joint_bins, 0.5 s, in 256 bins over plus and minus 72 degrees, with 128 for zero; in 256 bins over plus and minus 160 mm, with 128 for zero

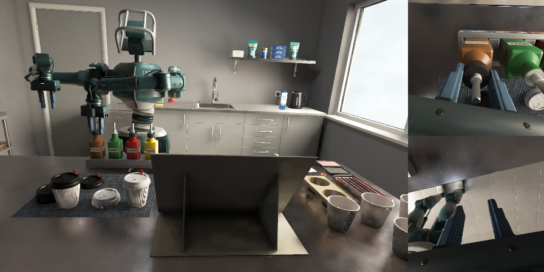R joints 115 95 -94 132 -78 107 38, 278 -379 262, 0 0 -100, 1 -100 0, 36. L joints 94 -7 -96 85 94 -84 -99, 364 -131 164, 0 0 -100, 20 98 0, 36. Torso joints 509. Base. Camera 1457 290 467, -96 7 -27, 6 100 5

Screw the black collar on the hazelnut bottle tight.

128 128 128 128 128 128 128 83 126 128 130 128 126 126 28 0 128 128 128 128
